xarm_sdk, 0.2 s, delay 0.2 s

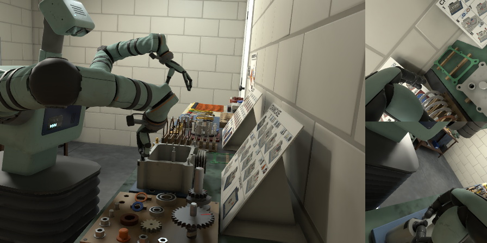R 398 -29 965, 0 0 -100, -61 79 0, 8, tips 15 25 90, 15 54 92, 5 37 62. L 353 423 1132, 0 0 -100, -99 -16 0, 81, tips 13 10 103, 18 -89 104, 3 -90 105. Camera 741 -872 1241, -26 95 -18, 96 28 6
right.set_servo_cartesian([398.1, -28.8, 965.5, -179.9, 0.1, -142.2])
right.set_gripper_position(84)
right.move_thumb(14.6, 24.9, 90.4)
right.move_index(14.8, 54.0, 91.7)
right.move_middle(5.5, 36.9, 62.1)
left.set_servo_cartesian([352.7, 423.1, 1132.2, -179.9, -0.1, -81.0])
left.set_gripper_position(850)
left.move_thumb(12.7, 10.3, 103.3)
left.move_index(17.8, -89.0, 104.3)
left.move_middle(3.4, -89.5, 105.2)

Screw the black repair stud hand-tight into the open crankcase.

right.set_servo_cartesian([397.5, -28.4, 965.3, -180.1, 0.1, -122.9])
right.set_gripper_position(82)
right.move_thumb(14.5, 24.4, 90.2)
right.move_index(14.8, 53.9, 91.6)
right.move_middle(5.5, 37.0, 61.6)
left.set_servo_cartesian([352.7, 423.6, 1131.8, -180.0, -0.1, -81.0])
